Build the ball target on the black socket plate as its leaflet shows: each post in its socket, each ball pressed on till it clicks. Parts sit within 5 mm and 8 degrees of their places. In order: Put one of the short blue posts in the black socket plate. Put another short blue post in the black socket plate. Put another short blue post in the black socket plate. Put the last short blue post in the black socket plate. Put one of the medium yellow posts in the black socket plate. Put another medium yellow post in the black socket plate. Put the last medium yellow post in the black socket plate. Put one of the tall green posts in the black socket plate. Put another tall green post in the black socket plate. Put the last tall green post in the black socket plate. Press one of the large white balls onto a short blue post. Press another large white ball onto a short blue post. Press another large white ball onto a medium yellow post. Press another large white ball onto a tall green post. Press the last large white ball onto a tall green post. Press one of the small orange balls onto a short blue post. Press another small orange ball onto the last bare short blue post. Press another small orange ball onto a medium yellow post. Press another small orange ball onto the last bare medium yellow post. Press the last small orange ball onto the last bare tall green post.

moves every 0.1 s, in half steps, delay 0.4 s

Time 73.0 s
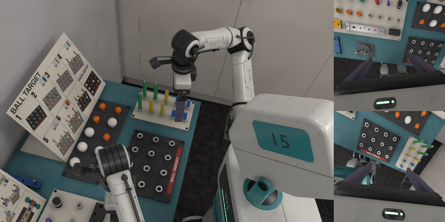C553 R522708417500600500496500600128e574672461 L482712328500600500496500600128e512674266

hold
R500496500 L500496500
R500484500e500484500 L500484500e500484500
R500470500e500470500 L500470500e500468500
R500460500e500460500 L501458502e500460500
R500450500e500454497 L500450500e501456504
R500450500e500454497 L500452500e503456503
R500460500e500460500 L500462500e500460500
R500462500e500460500 L500462500e500460500
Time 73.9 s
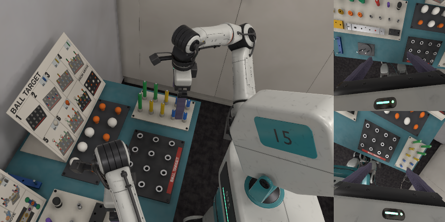C553 R522703417500600500496500600128e574669461 L482707328500600500496500600128e512670266

R500462500e500460500 L500460500e500460500
R500460500e500460500 L500458500e500460500
R500460500e500460500 L500460500e500460500
R500462500e500462500 L500464500e499462498
R500462500e500462500 L500464500e499462498
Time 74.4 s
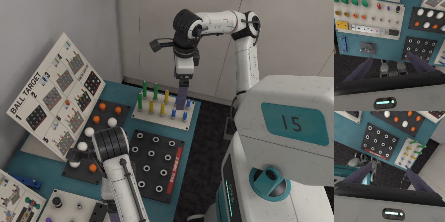C553 R522690417500600500496500600128e574657460 L482695328500600500496500600128e512658267

R500468500e500466503 L500466500e497464497
R500478500e499474506 L500478500e496472495
hold
hold
hold
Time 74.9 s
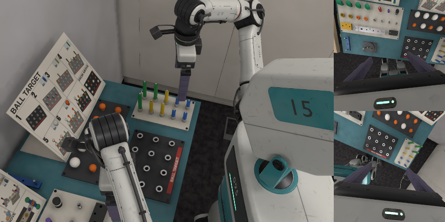C553 R522679417500600500496500600128e574646460 L482684328500600500496500600128e512647267

hold
hold
hold
hold
R500498500498504501500
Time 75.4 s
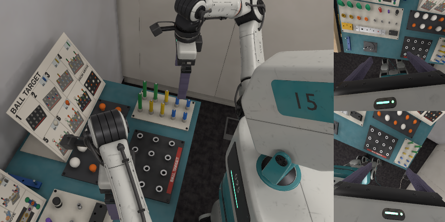C553 R522678417500600500496500600128e574642461 L482683328500600500496500600128e512644266

R502496499497506503500
R502496499498508504500
R500494497497512505500
R502492496495514507500
R503490495495516507500
R503490495493518508500
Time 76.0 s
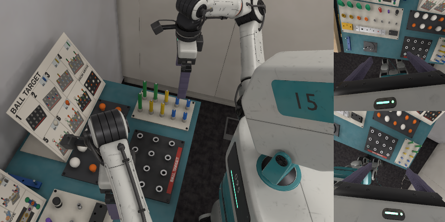C553 R523677417499600499499501600128e575643461 L482683328500600500496500600128e512644266

R502488493491522508500e503522510
R502486493489524509500
R505486493488526510500
R507484492488528510500
R505482491485530510500
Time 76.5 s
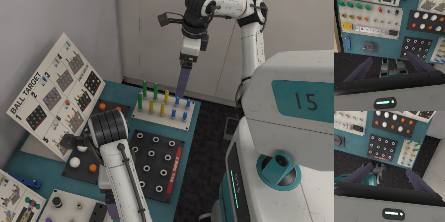C553 R523675416491599494515507599128e577645462 L482683328500600500496500600128e512644266

R505482491482530509500
R507480489479532509500
R510480490478534510500
R511478488476536509500
R511476488473536508500
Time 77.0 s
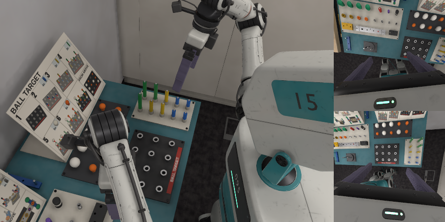C553 R525670413478596484542524588128e579654465 L482682328500600500496500600128e512644266

R510476487469536507500
R513476487467536506500
R516474487465536505500
R517474486463534504500
R519472485458532503500
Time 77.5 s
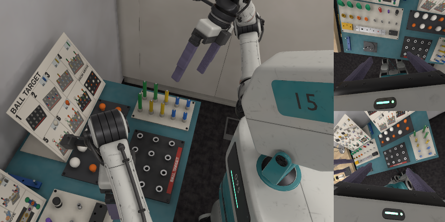C553 R527664410463589473563545564128e579661467 L482682328500600500496500600128e512644266

R520472484456530502500
R525470483453528502500
R529466482449524500500
R536464481443514499500e443544492
R545462482440502505500e422548483
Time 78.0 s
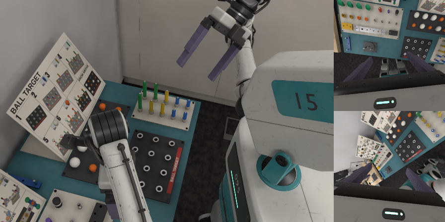C553 R532657406447574458574564520128e574672469 L482682328500600500496500600128e512644266

R547460485443488509500e410546474
R549464491453474515500e408538466
R552470497462466520500e401530456
R549478504468462523500e405522448
R549484510470458527500e404514438
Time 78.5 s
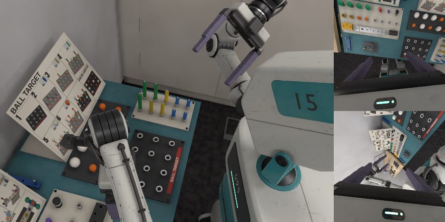C553 R542647401438543434572565475128e560684467 L482683328500600500496500600128e512644266

R547488514473456527500e407506431
R544494516476456527500e413494426
R541500519477456529500e417486418
R538504521478456528500e423478413
R530508522480454526500e429470405
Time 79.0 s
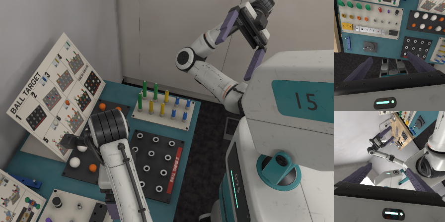C553 R556640402462503408566571475128e533692454 L482682329500600500496500600128e512644266

R528514522482452525500e438462401
R530522522486448521500e447450396
R538534526498440517500e459436397
R549552530517432512500e474420403
R552568533537436508500e489416422
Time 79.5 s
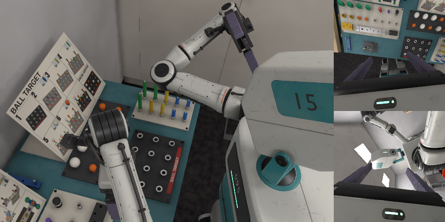C553 R566641408507477403554583485128e511687431 L482682329500600500496500600128e512644266

R544574536552450507500e502420448 L500498500
R533576541559464506500e507428461
R518576542565476507500e512436473
R507572543566486509500e514438476
R497570544564494510500e518440481
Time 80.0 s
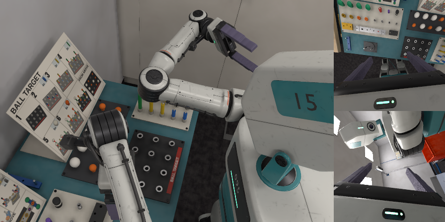C553 R578654416561492421543587525128e501669404 L481683328500600500496500600128e512644266

R487566544564500513500e519444482
R477560544562506514500e520448484
R468554546559512516500e523450487
R462548546555518517500e524454488
R457540545553522519500e524456488
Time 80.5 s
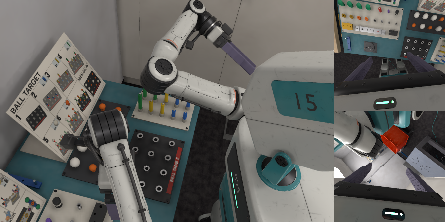C553 R580675428572539442531557576128e504651397 L482682328500600500496500600128e512644266

R453532543549524520500e523460487
R451526542543526522500e524462488
R449520538539528523500e525464490
R448512537536528522500e524466488
R449506536533528522500e524470488
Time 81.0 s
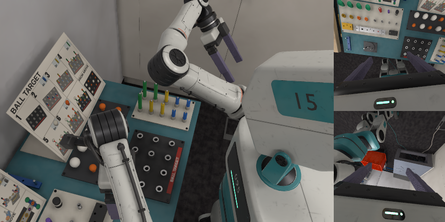C553 R570688441556575464539515591128e510638393 L482682328500600500496500600128e512644266

R452502533529528523500e522472490
R454498529523526522500e519476492
R457494527519524521500e519478492
R460494524518524519500e519480492
R463492522515522519500e517482492
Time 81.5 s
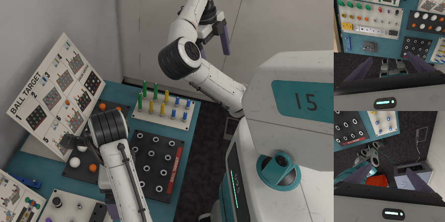C553 R555692452528594484564494577128e518628390 L482682328500600500496500600128e512644266

R469490519513518516500e515484493
R474490516511516514500e513488494
R477492513507514512500e512490496
R483492511505510509500e509492498
R488494507503508507500e506494498
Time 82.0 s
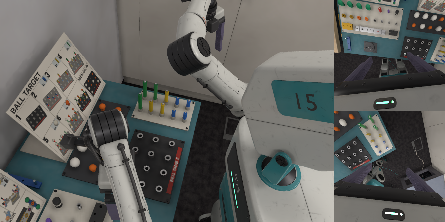C553 R544690459509599495580496560128e523623388 L482682328500600500496500600128e512644266

R491496505502506506500e505496496
hold
R498500501501500502500
hold
hold
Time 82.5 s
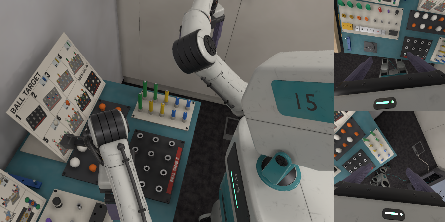C553 R540688461500600499586500552128e525621388 L482682328500600500496500600128e512644266

hold
R503500500499500498500
R510502500497498497500
R517504502498494494500e492506509
R525506503497492493500e487510516
R534508504495492491500e485514523
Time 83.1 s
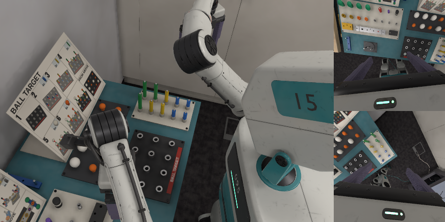C553 R540688461500600500586500552128e525621388 L482682328500600500496500600128e512644266

R541508503494490489500e484516525
R550508501491488489500e483520529
R556506499490486488500e479522535
R562504497487486484500e477526539
R567502495486484483500e478532543
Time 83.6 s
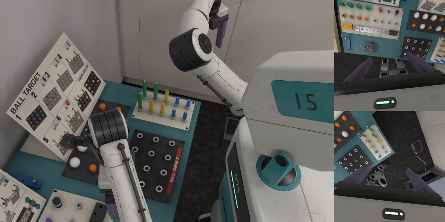C553 R547689462506600497582497557128e523622391 L482682328500600500496500600128e512644266

R572498494483482483500e478538546
R577490487481482482500e479542550
R577484481479484483500e481544553
R578478476476484483500e485548555
R576472470475484484500e487554557
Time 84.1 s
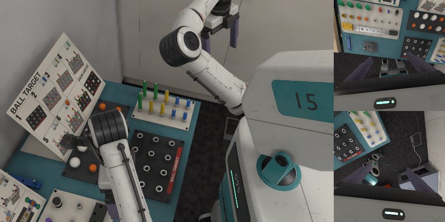C553 R563690461520597487572494569128e517629401 L482683328500600500496500600128e512644266

R574464464473484486500e489558560
R569456458472486487500e496560562
R559450452468488489500e502562563
R550444447468490492500e509560562
R539440443469492494500e514564563
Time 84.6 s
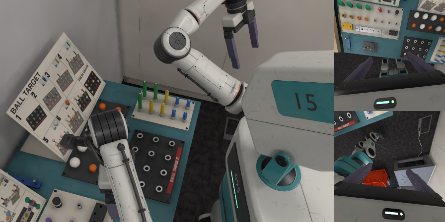C553 R585684454537588471560501580128e513641416 L482682328500600500496500600128e512644266

R528436442471496495500e524562565
R518432439473498496500e533562566
R510428436479502493500e543564570
R502426432490506490500e559556573
R496428434496508485500e574544574
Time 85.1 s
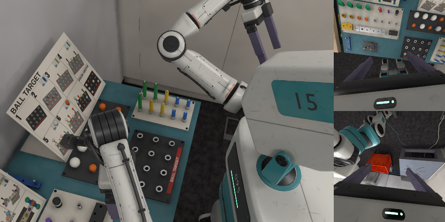C553 R599669440547575453552520583128e515658433 L482682328500600500496500600128e512644266

R487434436499510480500e578536566
R475440440500512477500e586526559
R464446442498510476500e591518553
R453454445497510474500e592512544
R446464451494512474500e594506537
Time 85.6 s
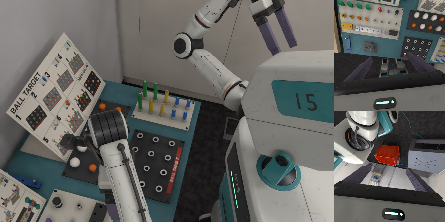C553 R599649422552564443557523578128e529672452 L482682328500600500496500600128e512644266

R439474459493514475500e595498529
R437484466493514475500e593490523
R435492473491514476500e592484516
R437500479490516478500e590476510
R440506486489516480500e582472503
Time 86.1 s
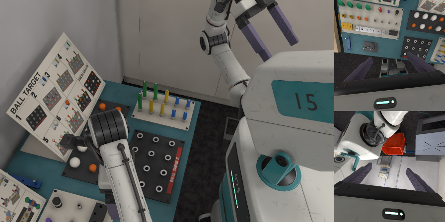C553 R585636407560547436570508571128e558676467 L482682328500600500496500600128e512644266

R445512493489518483500e576470498
R449516497490518485500e567470495
R456520502492518486500e564466490
R460522504493518488500e557466488
R467522506492518491500e550468486
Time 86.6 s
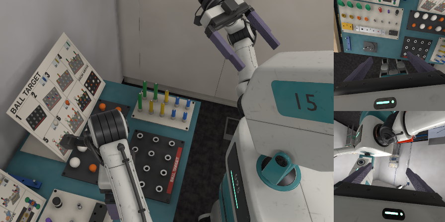C553 R569636402560529425578498562128e577672469 L482682328500600500496500600128e512644266

R473522508494518492500e544470485
R479520509495516494500e539472484
R483518508495514494500e529474485
R486516508496512495500e523478487
R489512509497510497500e518478488
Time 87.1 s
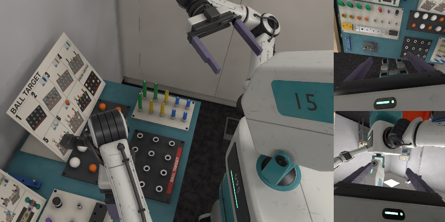C553 R558642403549514414587493548128e593662466 L482682328500600500496500600128e512644266

R492510506499508498500e515484490
R495508504499506498500e508490494
Re505494496
R498502501
hold
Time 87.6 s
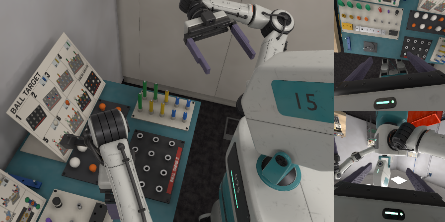C553 R554646406538508408592491538128e601655462 L482682328500600500496500600128e512644266

hold
hold
hold
R499508498504502502500
R497522497508502504500
R496538498513504507500
